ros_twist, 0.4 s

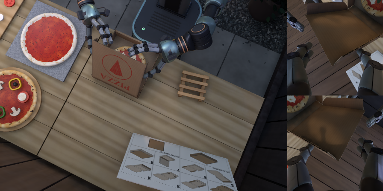R 590 -82 224, 72 66 -22, -24 53 81, 115, tips 0 -66 146, 12 66 147, -12 66 146. L 589 84 224, 72 -66 -22, 24 53 -81, 115, tips 0 66 145, 12 -65 146, -12 -66 146. Base. Camera 811 208 1086, -14 -7 -99, -43 90 0

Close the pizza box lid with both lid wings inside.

right_twist: {linear: {x: -0.038, y: -0.001, z: -0.019}, angular: {x: -0.03, y: 0.02, z: 0.11}}
right_gripper: {position: 0.100}
right_thumb: {thumb_x: 0.000, thumb_y: 0.000, thumb_z: 0.000}
right_index: {index_x: 0.000, index_y: 0.000, index_z: 0.000}
right_middle: {middle_x: 0.000, middle_y: 0.000, middle_z: 0.000}
left_twist: {linear: {x: -0.038, y: 0.002, z: -0.021}, angular: {x: 0.04, y: 0.03, z: -0.11}}
left_gripper: {position: 0.100}
left_thumb: {thumb_x: 0.000, thumb_y: 0.000, thumb_z: 0.000}
left_index: {index_x: 0.000, index_y: 0.000, index_z: 0.000}
left_middle: {middle_x: 0.000, middle_y: 0.000, middle_z: 0.000}
cmd_vel: {linear: {x: 0.000, y: 0.000}, angular: {z: 0.000}}
